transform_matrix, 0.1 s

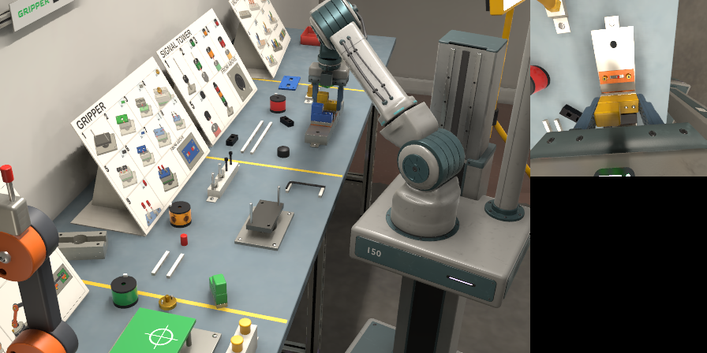R -325 -442 59, 0 -1 -100, -26 97 -1, 60. Base. Camera 1366 377 899, -74 -45 -50, -52 85 0
matrix: -0.966 -0.260 0.000 -0.325 -0.260 0.966 -0.006 -0.442 0.002 -0.006 -1.000 0.059; gripper: 0.060
base: 0.000 0.000 0.000

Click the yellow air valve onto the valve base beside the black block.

matrix: -0.966 -0.260 0.000 -0.324 -0.260 0.966 -0.006 -0.441 0.001 -0.006 -1.000 0.049; gripper: 0.050
